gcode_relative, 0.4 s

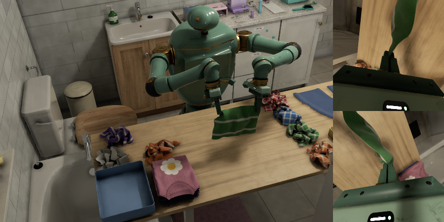R 581 -101 253, 32 10 -94, 91 -29 28, 2. L 585 92 215, 29 -16 -94, -96 -6 -29, 3. Base. Camera 1736 -585 1243, -77 16 -62, 26 96 -7

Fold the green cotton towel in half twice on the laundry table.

T1 G91 G1 X5.2 Y-0.7 Z-25.1 A-6.1 B-1.6 C12.4 S2.9
T2 G91 G1 X6.8 Y3.0 Z-10.8 A6.2 B-2.5 C-1.0 S3.8
